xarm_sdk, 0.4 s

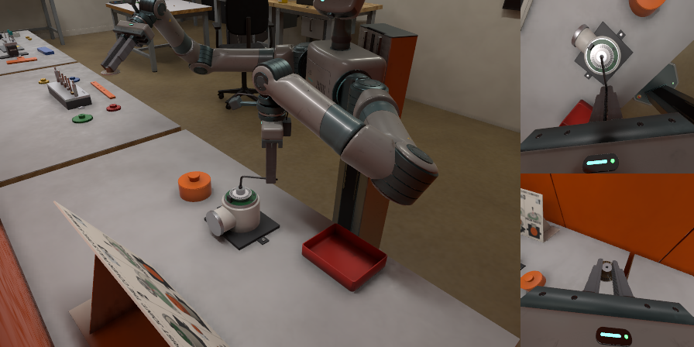R 794 -102 327, 62 56 -56, 67 -74 0, 22. L 416 397 151, 0 -1 -100, -28 -96 1, 4. Base. Camera 666 1175 665, -23 -82 -52, -96 27 0
right.set_servo_cartesian([793.9, -101.7, 327.2, 179.9, -56.2, 42.2])
right.set_gripper_position(143)
left.set_servo_cartesian([416.1, 397.0, 151.4, 179.4, 0.1, -16.2])
left.set_gripper_position(25)
base.move(0.0, 0.0, 0.0)

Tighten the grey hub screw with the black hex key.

right.set_servo_cartesian([794.0, -101.5, 327.3, 179.9, -56.2, 42.3])
right.set_gripper_position(0)
left.set_servo_cartesian([428.7, 424.2, 153.8, 179.8, 0.0, -37.6])
left.set_gripper_position(3)
base.move(0.0, -0.1, 0.0)
